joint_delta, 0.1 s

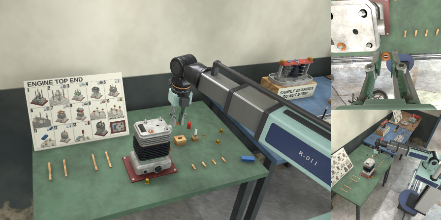R joints -18 94 98 99 0 -94 18, 675 199 243, 0 0 -100, 0 -100 0, 18. Torso joints 698. Base. Camera -109 606 850, 77 -35 -54, -36 -93 8

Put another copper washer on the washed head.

R476494511511502506524494
